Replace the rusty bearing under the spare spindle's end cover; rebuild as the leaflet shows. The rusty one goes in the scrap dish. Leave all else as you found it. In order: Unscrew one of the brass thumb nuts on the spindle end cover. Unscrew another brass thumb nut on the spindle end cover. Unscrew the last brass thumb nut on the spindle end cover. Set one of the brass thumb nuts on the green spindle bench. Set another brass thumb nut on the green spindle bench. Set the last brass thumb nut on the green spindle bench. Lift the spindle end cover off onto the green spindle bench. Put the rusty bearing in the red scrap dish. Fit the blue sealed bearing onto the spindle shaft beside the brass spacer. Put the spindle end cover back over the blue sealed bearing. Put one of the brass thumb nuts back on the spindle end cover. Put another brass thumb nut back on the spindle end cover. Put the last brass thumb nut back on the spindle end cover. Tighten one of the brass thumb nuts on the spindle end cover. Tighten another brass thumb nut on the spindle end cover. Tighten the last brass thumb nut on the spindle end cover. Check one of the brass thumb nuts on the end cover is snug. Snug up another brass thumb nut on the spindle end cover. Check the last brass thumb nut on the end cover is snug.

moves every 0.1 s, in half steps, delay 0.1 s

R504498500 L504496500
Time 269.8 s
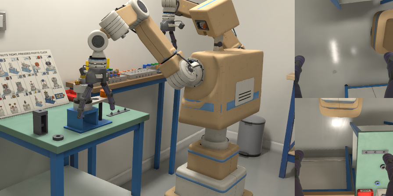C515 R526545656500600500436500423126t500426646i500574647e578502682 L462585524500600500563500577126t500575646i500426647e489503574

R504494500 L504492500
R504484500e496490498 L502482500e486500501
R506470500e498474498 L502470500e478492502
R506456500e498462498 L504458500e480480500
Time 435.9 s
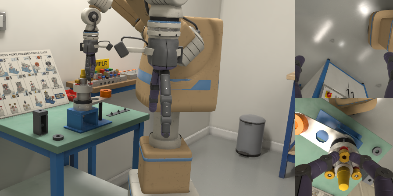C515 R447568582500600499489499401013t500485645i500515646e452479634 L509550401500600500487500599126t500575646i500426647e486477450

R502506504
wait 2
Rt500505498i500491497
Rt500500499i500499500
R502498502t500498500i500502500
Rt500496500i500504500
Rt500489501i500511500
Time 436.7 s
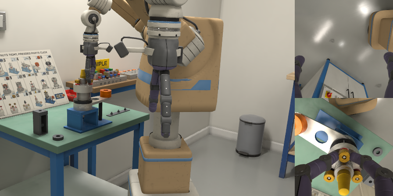C515 R447569582500600499489499401016t500484645i500516647e451479634 L509550401500600500487500599126t500575646i500426647e486477450

Rt500477500i500523499
Rt500468500i500532500
Rt500465500i500535500
Rt500476500
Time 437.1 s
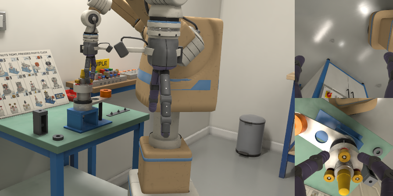C515 R447569582500600499489499401056t500463646i500535647e451479634 L509550401500600500487500599126t500575646i500426647e486477450

hold
hold
hold
hold
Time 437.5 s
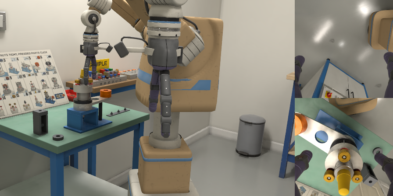C515 R447569582500600499489499401104t500439646i500560647e451479634 L509550401500600500487500599126t500575646i500426647e486477450

hold
hold
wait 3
R498498504500492500500
R492500503500478500500
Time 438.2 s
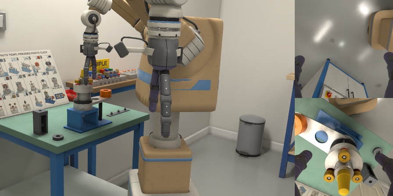C515 R447569582500600499490499401104t500439646i500560647e451479634 L509550401500600500487500599126t500575646i500426647e486477450

R488500503500468500500
R486500503500464500500
R484500503500464502500
R484500503500464502500
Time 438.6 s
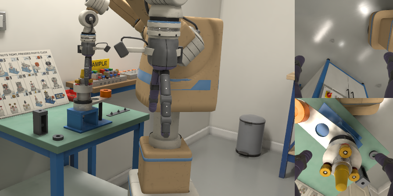C515 R444569583500600500513500401104t500439646i500560647e451480634 L509550401500600500487500599126t500575646i500426647e486477450

R486500503500466500500
R486500505500464500500
R488500503500472500500
hold
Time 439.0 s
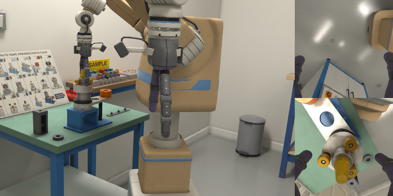C515 R440570583500600500538500407104t500439646i500560647e451480633 L509550401500600500487500599126t500575646i500426647e486477450

R500498502
hold
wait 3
R504498504
hold
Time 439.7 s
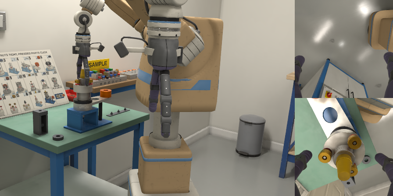C515 R440570583500600500540500409104t500439646i500560647e451480633 L509550401500600500487500599126t500575646i500426647e486477450

hold
hold
R490498477
R481498456
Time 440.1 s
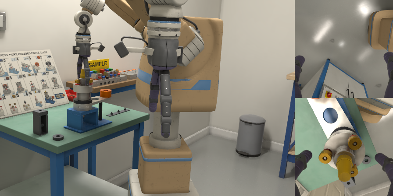C515 R439570581500600500540500409104t500439646i500560647e451480631 L509550401500600500487500599126t500575646i500426647e486477450

R495498461e499498460
R518498481e503494482
R526498502498500502500
R525498514
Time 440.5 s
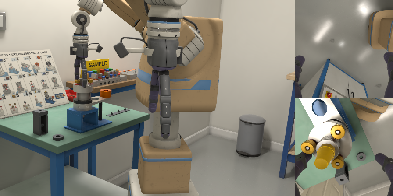C515 R439570576500600500541500409106t500438646i500560647e451480626 L508550401500600500487500599126t500575646i500426647e486477450

R529498518
R535498513t500505501
R532496499t500508501
R525496486t500510502
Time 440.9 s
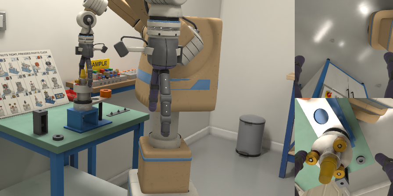C515 R445570578500600499541500409111t500433645i500560647e451479629 L509550401500600500487500599126t500575646i500426647e487477450

R516498479t500511502
R512498481t500512502
R512498499t500511502
R512498525
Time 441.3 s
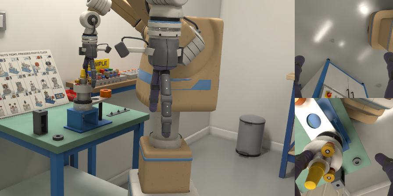C515 R448570575500600500540500408101t500442646i500560647e451479627 L509550401500600500487500599126t500575646i500426647e486477450

R486496545
R458496545t500496499
R445498508t500494499
R448500468t500494499
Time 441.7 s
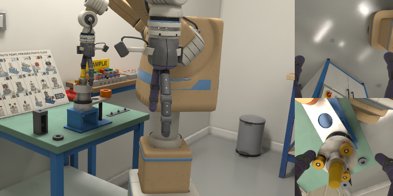C515 R442570582500600499540499408100t500444647i500560647e451479633 L509550401500600500487500599126t500575646i500426647e486477450

R481498460
R512498477e504494476
R526498502
R525498516
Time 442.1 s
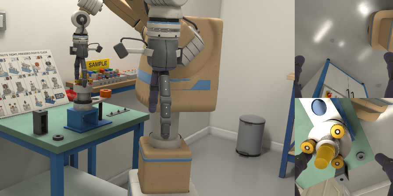C515 R439570576500600499541499409105t500438646i500560647e451480627 L509550401500600500487500599126t500575646i500426647e486477450

R531498519
R535496511t500504501
R532496497t500507501
R525498486t500509502
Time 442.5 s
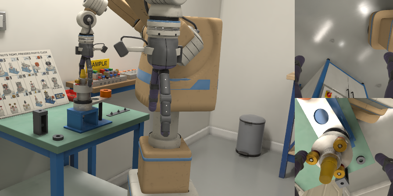C515 R444570578500600499541499409111t500433645i500560647e451479629 L509550401500600500487500599126t500575646i500426647e486477450

R516498479t500510502
R512498481t500511502
R512498499t500511502
R512498525
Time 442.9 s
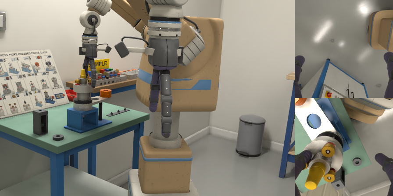C515 R447570575500600499540500408102t500441646i500560647e451479626 L509550401500600500487500599126t500575646i500426647e486477450

R488498545t500502501
R458498543t500496500
R443498505t500495499
R448498468t500495499
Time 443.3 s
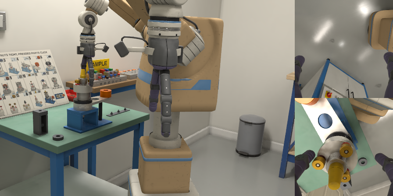C515 R441570581500600499540499409102t500441647i500560647e450480632 L509549402500600500487500599126t500575646i500426647e486477450

R483498463
R514498479
R526498502
R525498514
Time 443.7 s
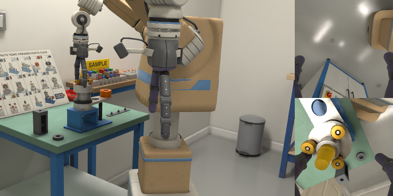C515 R439570576500600499541500409105t500438646i500560647e450481627 L509550401500600500487500599126t500575646i500426647e486477450

R531498517t500502500e505492508
R535496509t500505501
R532496497t500508501
R523498486t500509502
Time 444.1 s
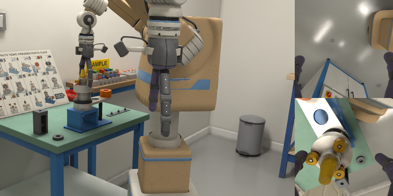C515 R444570578500600499541499409111t500433645i500560647e451479629 L509550401500600500487500599126t500575646i500426647e486477450

R516498479t500511502
R512496481t500511502
R512496499t500511502
R510498527t500504500
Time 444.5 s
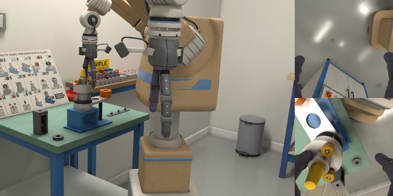C515 R447570575500600500540500408102t500441646i500560647e451479626 L509550401500600500487500599126t500575646i500426647e486477450

R486498545
R462498549t500496499
R467498533t500495500
R487498513t500495500
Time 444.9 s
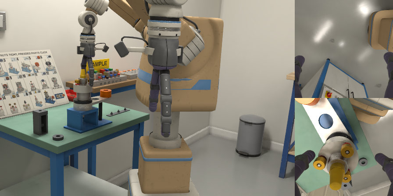C515 R443570584500600499540499409101t500442646i500560647e451480635 L508550401500600500487500599126t500575646i500426647e486477450

hold
hold
R480498476
R463498455
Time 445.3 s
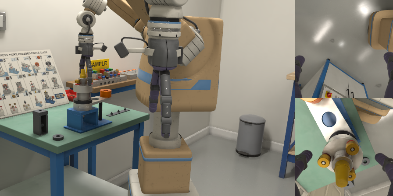C515 R441570582500600499540499409104t500439646i500560647e450480632 L509550401500600500487500599126t500575646i500426647e486477450

R483498461
R512498481
R526498502
R525498514
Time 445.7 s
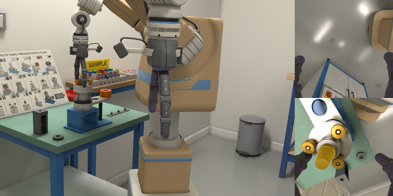C515 R439570576500600500541500409105t500438646i500560647e450481627 L508550401500600500487500599126t500575646i500426647e486477450

R531498517
R535496511t500505501e506494504
R532496499t500508501
R523498486t500510501
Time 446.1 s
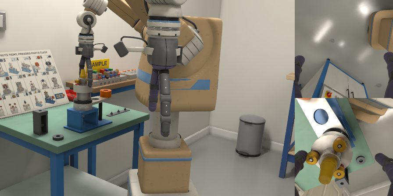C515 R444570578500600499541500409111t500433645i500560647e450480629 L509550401500600500487500599126t500575646i500426647e486477450

R516498479t500510502
R512496481t500511502
R512496499t500511502
R510498525
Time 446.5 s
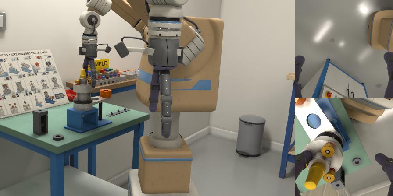C515 R448570575500600500540500408101t500442646i500560647e451480627 L509550401500600500487500599126t500575646i500426647e486477450

R486498545
R458498545t500496500
R445498506t500494499
R448498468
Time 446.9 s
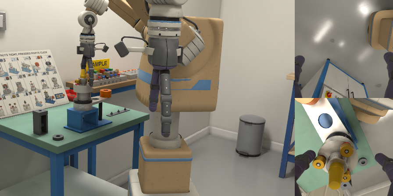C515 R441570581500600499540499409101t500442647i500560647e450481632 L509549402500600500487500599126t500575646i500426647e486477450

R481498462
R514498479t500499500
R526498500
R525498514e506492506
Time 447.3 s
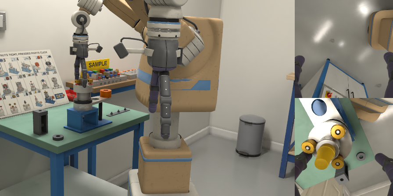C515 R439570575500600499541500409105t500438646i500560647e450481627 L509550401500600500487500599126t500575646i500426647e486477450

R529498516
R535498511t500504501
R532498499t500507501
R525498486t500510502
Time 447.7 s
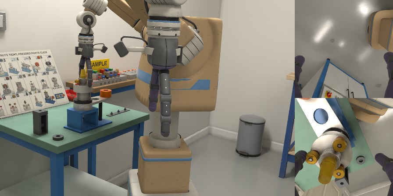C515 R445570578500600499541500409111t500432645i500560647e451480629 L509550401500600500487500599126t500575646i500426647e487477450

R518496479t500511502
R512496479t500512502
R512498499t500511502
R512498525t500506501
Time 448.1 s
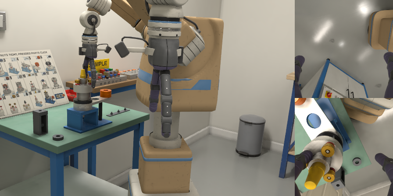C515 R447570575500600500540500408102t500441646i500560647e451480626 L509550401500600500487500599126t500575646i500426647e486477450

R489498543t500503501
R458498543t500496500
R445498508t500494499
R450498468
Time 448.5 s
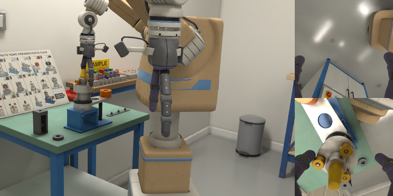C515 R441570581500600499540499409102t500442647i500560647e450481632 L509550402500600500487500599126t500575646i500426647e486477450

R483498461
R514498479
R526496502
R525496514
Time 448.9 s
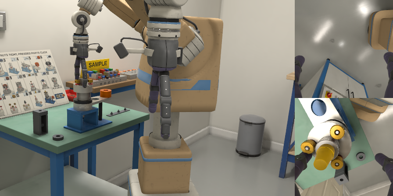C515 R440570576500600499541499409106t500438646i500560647e450481627 L508550401500600500487500599126t500575646i500426647e486477450

R531498519
R537498513
R532496499t500508502
R523496486t500509502
